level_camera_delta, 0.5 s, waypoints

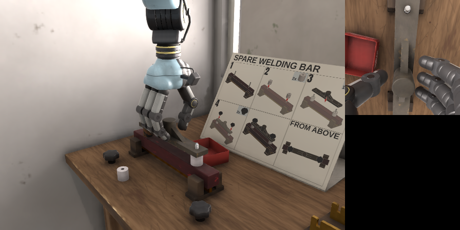R -13 298 763, 0 100 0, -82 0 -58, 50, tips 0 -38 175, 30 36 178, 0 36 178, -30 35 178. Camera 426, -1 33 94, 100 3 0

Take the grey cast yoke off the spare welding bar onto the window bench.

R496498502500500500486t500507500i500491500m500491500r500493500
